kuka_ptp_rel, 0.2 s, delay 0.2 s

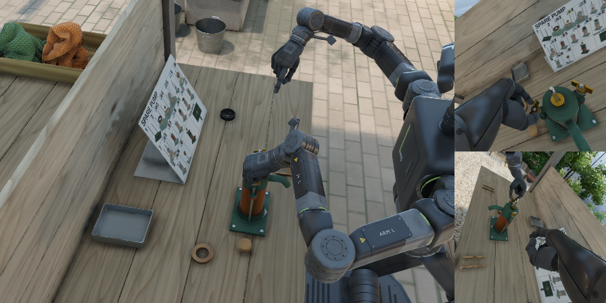R joints 87 72 -63 100 113 -75 -29, 448 -308 1102, 5 7 -100, 53 84 9, 0, tips 33 78 94, 29 110 121, 5 40 64, -10 38 58, -22 38 55. L joints 88 34 -80 112 55 -84 83, 493 57 1011, 0 -16 -99, -100 -5 1, 9, tips 15 -30 125, 15 -64 125, 6 -44 74, -10 -40 66, -21 -39 59. Torso joints 294. Base. Camera 492 947 2000, 7 -70 -71, -99 -16 6

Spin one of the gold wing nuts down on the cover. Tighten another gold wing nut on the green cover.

R: PTP_REL {A1 0.08, A2 -0.03, A3 0.03, A4 0.08, A5 -0.03, A6 -0.05, A7 0.13}
L: PTP_REL {A1 -0.34, A2 3.62, A3 -0.22, A4 0.34, A5 2.64, A6 9.66, A7 -13.60}
L: GRIP(8.8)
